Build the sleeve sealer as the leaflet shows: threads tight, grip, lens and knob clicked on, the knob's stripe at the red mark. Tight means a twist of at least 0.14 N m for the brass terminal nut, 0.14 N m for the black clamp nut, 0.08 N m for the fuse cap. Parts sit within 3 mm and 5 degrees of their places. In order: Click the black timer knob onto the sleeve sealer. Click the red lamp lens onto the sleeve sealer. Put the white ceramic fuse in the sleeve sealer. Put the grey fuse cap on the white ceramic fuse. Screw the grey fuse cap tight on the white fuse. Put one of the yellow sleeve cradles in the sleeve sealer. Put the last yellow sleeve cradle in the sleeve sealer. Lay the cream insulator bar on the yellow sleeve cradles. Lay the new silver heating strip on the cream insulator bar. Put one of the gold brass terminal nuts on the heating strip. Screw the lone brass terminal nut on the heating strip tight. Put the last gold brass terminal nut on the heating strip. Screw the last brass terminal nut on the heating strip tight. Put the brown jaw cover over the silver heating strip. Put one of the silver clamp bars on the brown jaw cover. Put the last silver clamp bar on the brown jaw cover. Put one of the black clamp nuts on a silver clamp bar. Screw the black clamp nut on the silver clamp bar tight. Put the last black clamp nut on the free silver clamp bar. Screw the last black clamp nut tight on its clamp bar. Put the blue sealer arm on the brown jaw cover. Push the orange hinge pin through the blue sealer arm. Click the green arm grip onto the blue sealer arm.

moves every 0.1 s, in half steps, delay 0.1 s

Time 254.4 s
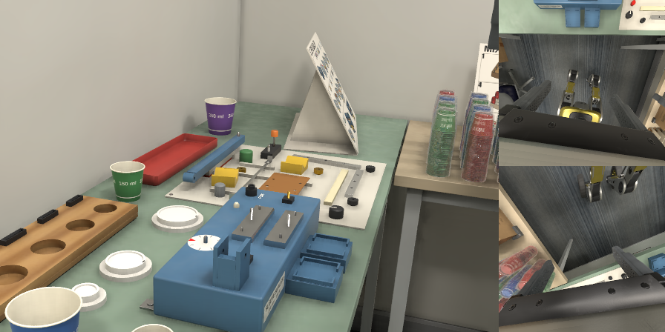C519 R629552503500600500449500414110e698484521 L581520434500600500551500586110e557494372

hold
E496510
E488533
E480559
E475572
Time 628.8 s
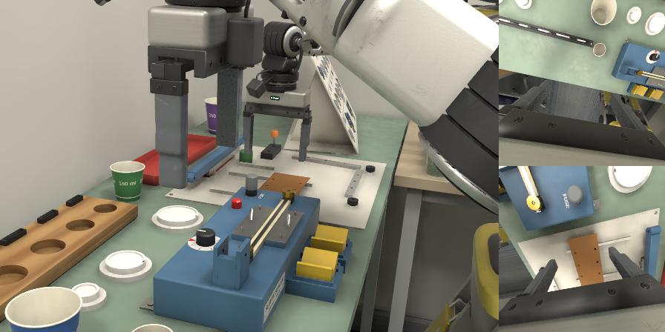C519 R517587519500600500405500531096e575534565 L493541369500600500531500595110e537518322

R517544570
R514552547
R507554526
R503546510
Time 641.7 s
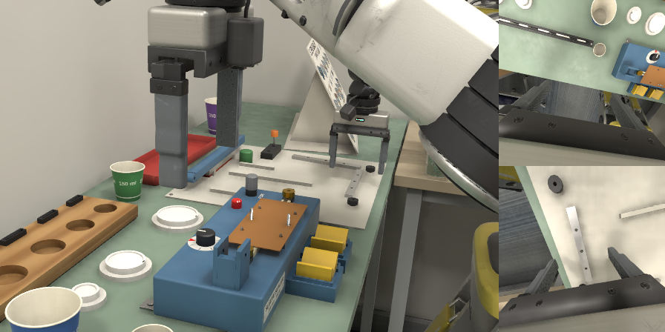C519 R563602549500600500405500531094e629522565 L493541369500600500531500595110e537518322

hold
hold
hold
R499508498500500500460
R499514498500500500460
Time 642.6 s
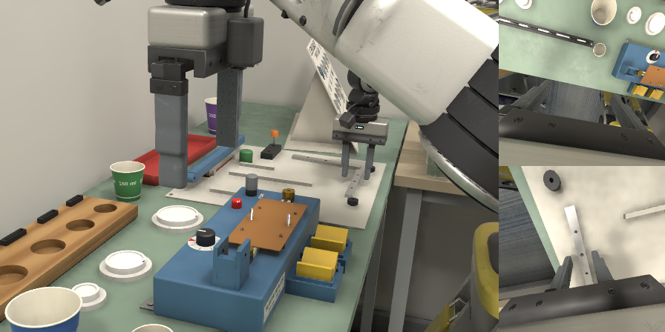C519 R563607548500600500405500532032e627523565 L493541369500600500531500595110e537518322

R499510498
R499508498
hold
hold
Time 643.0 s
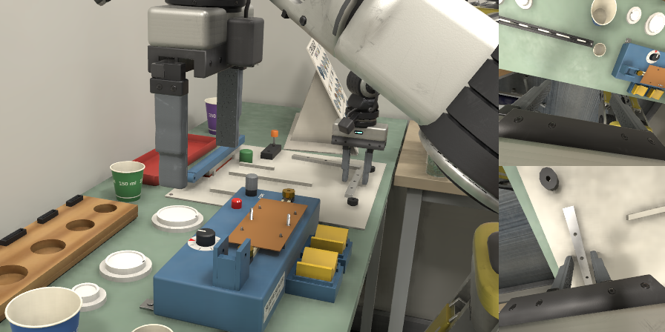C519 R563609548500600500405500531032e626524566 L493541369500600500531500595110e537518322

R500500500
hold
hold
R500500500500500500468
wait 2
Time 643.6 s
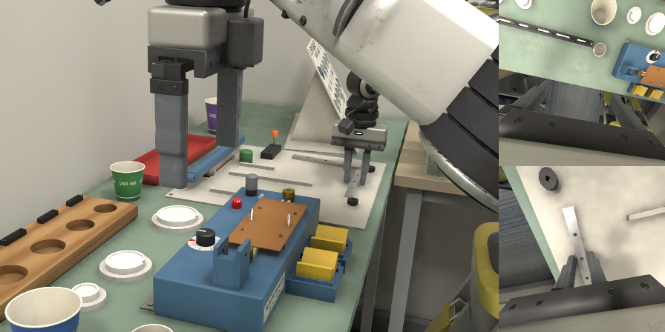C519 R563609548500600500405500531015e626524566 L493541369500600500531500595110e537518322

hold
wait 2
R496482497
R493460495
R488436490
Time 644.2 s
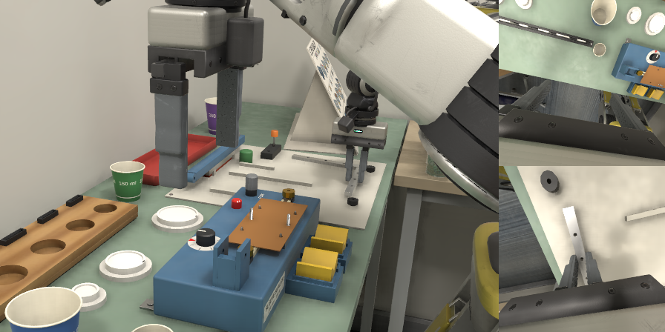C519 R562607548500600500405500531015e626524566 L493541369500600500531500595110e537518322

R484422486
R483414484
R481414481
R474428464
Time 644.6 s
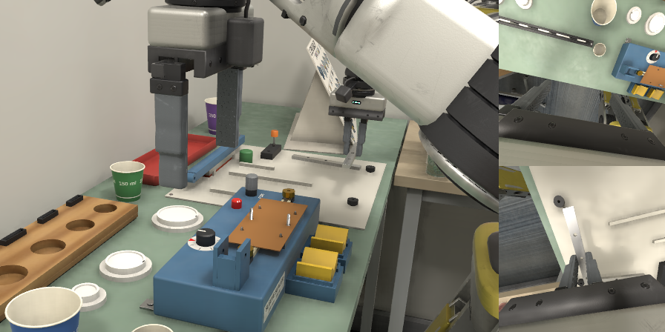C519 R559590545500600500405500531015e627522565 L493541369500600500531500595110e537518322

R463448447
R455472436
R451490429e400522521
R451502424e394516513
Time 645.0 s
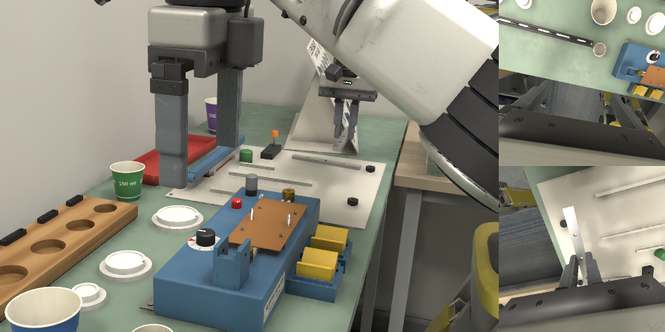C519 R551580533500600500405500531015e616526569 L493541369500600500531500595110e537518322

R450502422
R450502422
R450502422
R454502422
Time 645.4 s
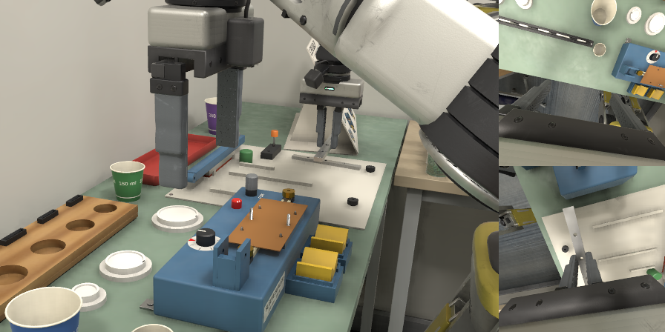C519 R539581515500600500405500531015e586531569 L493541369500600500531500595110e537518322

R456500421
R456498421e402504464
R456498421
R454498422
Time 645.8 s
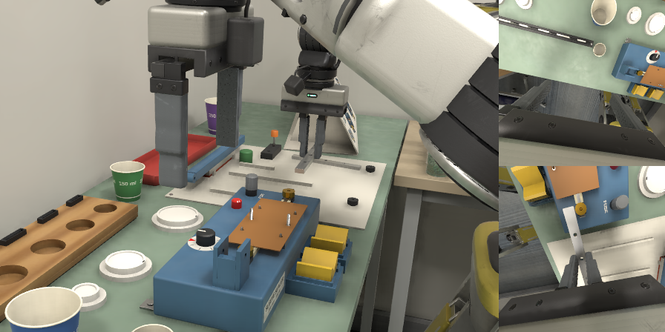C519 R529581498500600500405500531015e564533561 L493541369500600500531500595110e537518322

R454498422
R454498421
R455498420
R454500421
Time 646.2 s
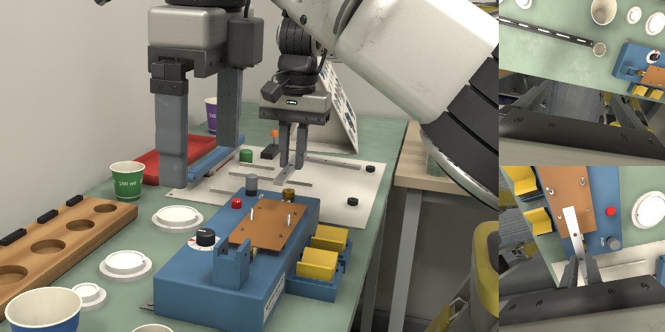C519 R521580483501600500405500531015e551534551 L493541369500600500531500595110e537518322

R451500424
R452500426
R456500426
R462508436
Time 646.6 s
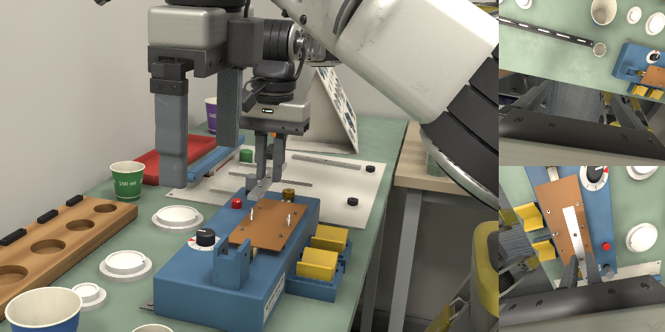C519 R511581467501600500405500531015e538534536 L493541369500600500531500595110e537518322

R468518452
R482528474
R493528490
R500520500
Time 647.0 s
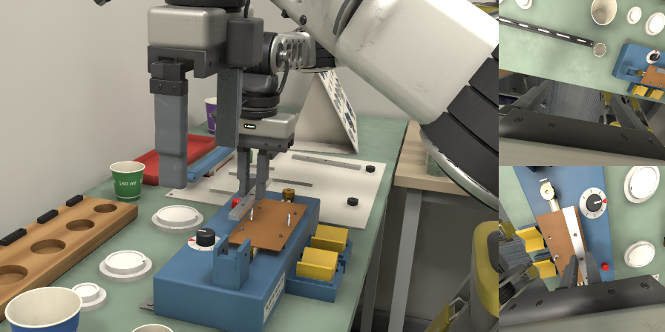C519 R505585458500600500405500531015e532535525 L493541369500600500531500595110e537518322

R501510502
R501504502
hold
hold
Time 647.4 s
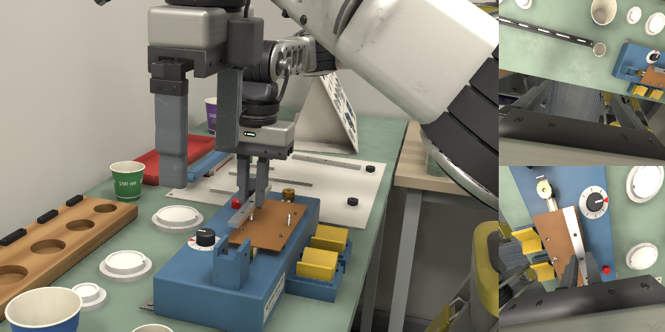C519 R505587459500600500405500531015e533536525 L493541369500600500531500595110e537518322

hold
R500500500
R500502500500498500500
R501504502
R501504502
R500504500
R500504500
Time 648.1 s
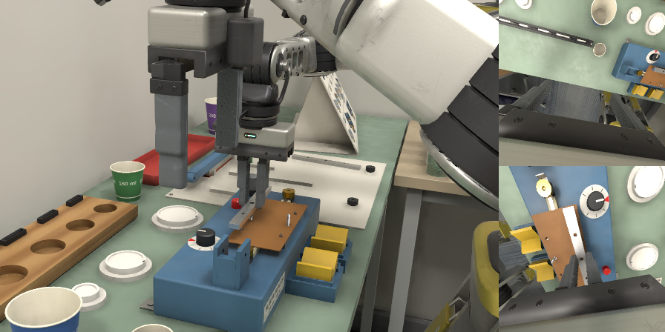C519 R505588459500600500405500530015e533537525 L493541369500600500531500595110e537518322

R500506500
R498506501
R498506501
R500506500
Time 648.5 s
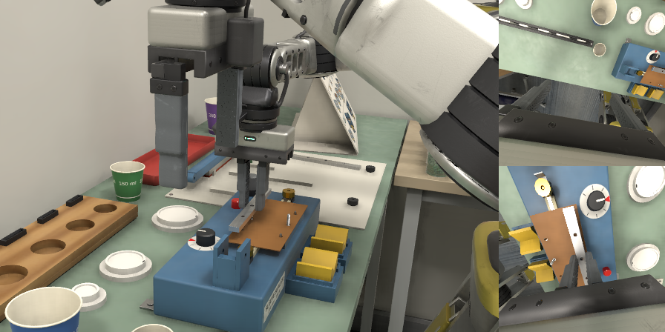C519 R505589459500600500405500530015e533537525 L493541369500600500531500595110e537518322

R500508500
R500508500
R500508500
R500506500
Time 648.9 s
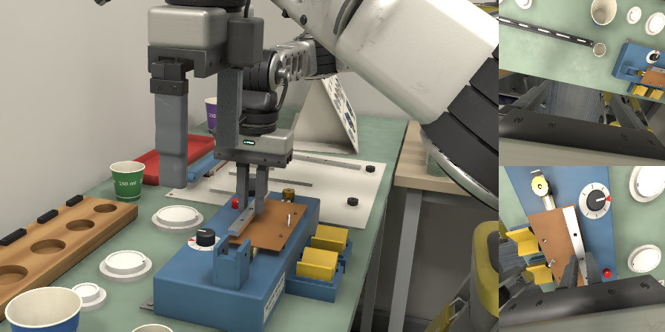C519 R505590459500600500405500530015e533538525 L493541369500600500531500595110e537518322

R501504502
R501504502
R500504500
R500504500
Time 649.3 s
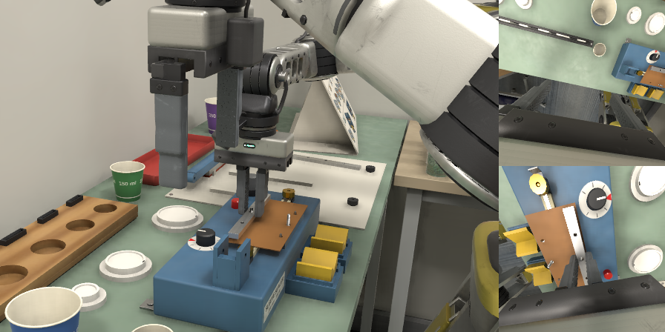C519 R505592459500600500405500530015e533539525 L493541369500600500531500595110e537518322

hold
R500502500
R502502499
R500502500
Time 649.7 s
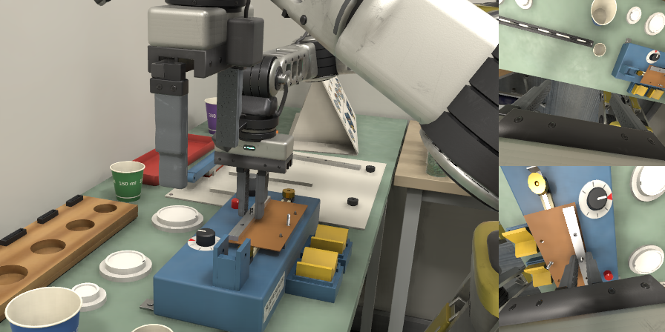C519 R505592459500600500405500530015e533539525 L493541369500600500531500595110e537518322

R500504500
hold
R500500500
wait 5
R500500500500500500517
hold
hold
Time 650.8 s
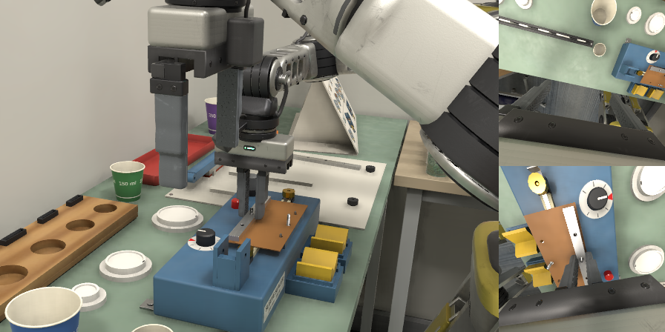C519 R505592459500600500405500530024e533539525 L493541369500600500531500595110e537518322

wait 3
R500498500
R500482500
R499464503
R503454514500508500500
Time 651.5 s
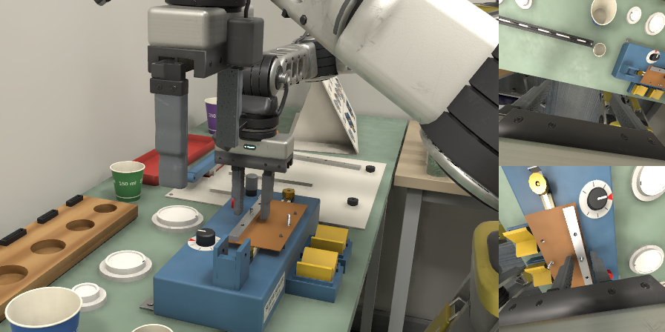C519 R505590459500600500405500530032e533537526 L493541369500600500531500595110e537518322

R510454531500516500500
R517470550500524500500
R522490563500530500500
R525500568500534500500
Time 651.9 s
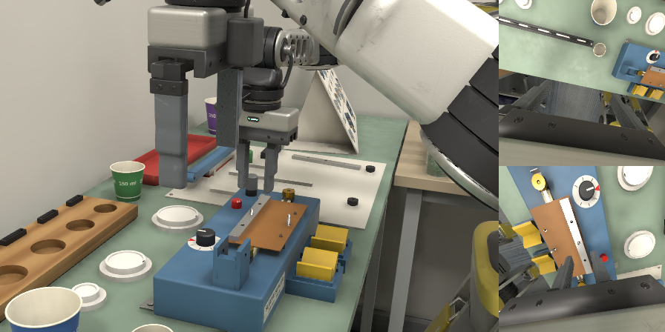C519 R507582465500600500408500540032e535534531 L493541369500600500531500595110e537518322

R527498572500536500500
R527498572501536497500
R527500572501536497500
R527502572500534500500
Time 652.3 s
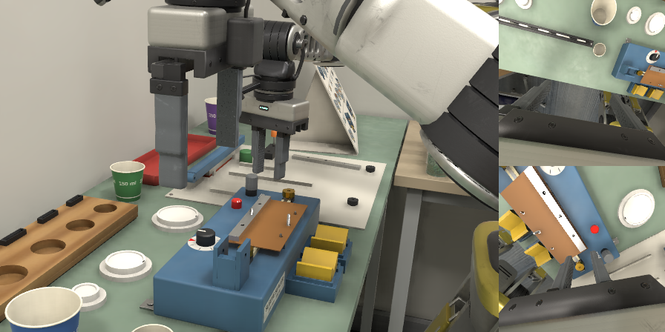C519 R513582480500600500422500562032e545535545 L493541369500600500531500595110e537518322

R527502572500534500500
R524500571500534500500
R522500572502534499500
R524500571502534499500
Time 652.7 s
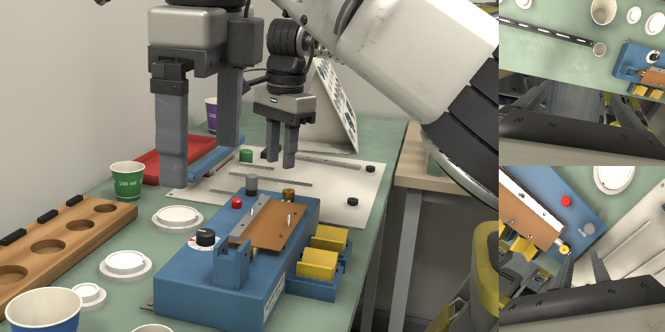C519 R518582495500600500440500580032e557535556 L493541369500600500531500595110e537518322

R527498569500536500500
R527500569500536500500
R526502570500534500500
R527502572499534498500
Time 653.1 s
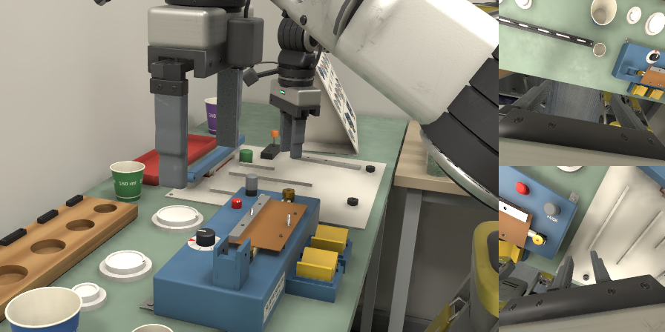C519 R524582511499600500463500593032e572534564 L493541369500600500531500595110e537518322

R529500573501534497500
R528500574502534499500
R525500573500534500500
R525502573500536500500
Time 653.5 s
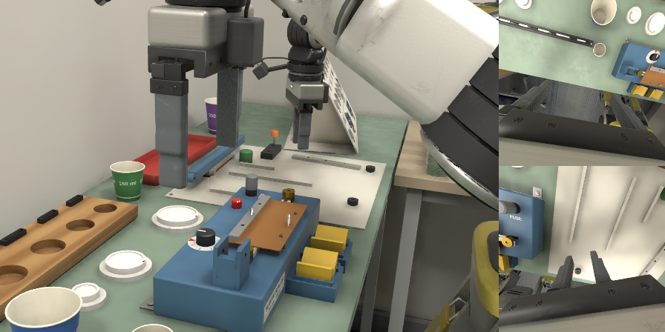C519 R530582528500600500491500600032e591531569 L493541369500600500531500595110e537518322

R526502575500536500500
R523500574500534500500
R523498574502534499500
R525500573502534499500
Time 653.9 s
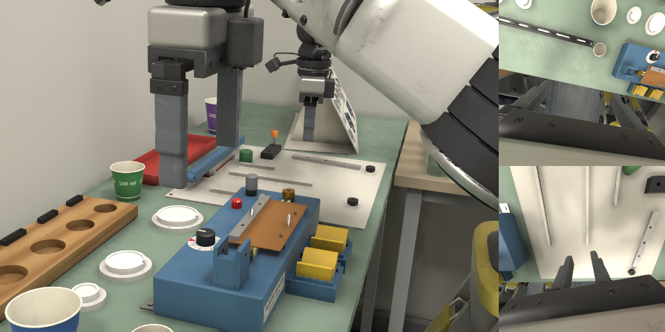C519 R535582542500600499514501599032e602529570 L493541369500600500531500595110e537518322

R527502572500534500500
R529510573500526500500
R530518574500518500500
R532528578
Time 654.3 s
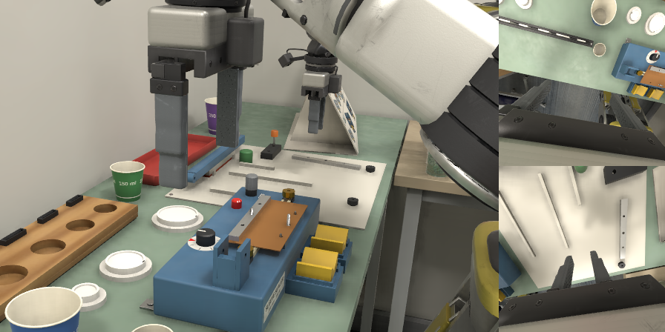C519 R541583557500600499536501593032e612527569 L493541369500600500531500595110e537518322

R532532578
R534536577
R533538575
R525546559
